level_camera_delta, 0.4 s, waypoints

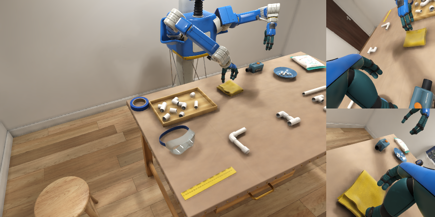R 369 716 1150, 0 100 0, 86 0 51, 54, tips 15 12 125, 21 81 126, 4 82 125. L 658 607 1378, 0 100 0, 13 0 99, 75, tips 15 -2 124, 21 -92 125, 4 -92 125. Base. Camera 1571, -2 63 78, 100 4 0

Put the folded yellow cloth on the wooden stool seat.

R524558514500499500500t500499500i500501500m500500500 L500500500500500500501t500501500i500500500m500500500 B500500500
